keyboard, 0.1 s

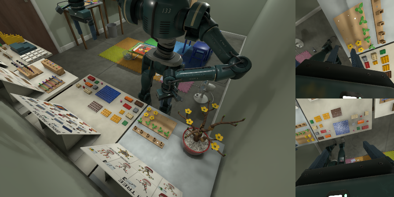R -331 324 741, 0 100 0, -83 0 56, 110. L 108 627 497, 1 100 0, -95 1 -31, 38. Base. Camera 779, 0 76 65, 100 -1 0

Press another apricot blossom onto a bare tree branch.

L> a12 f20 w5 e3
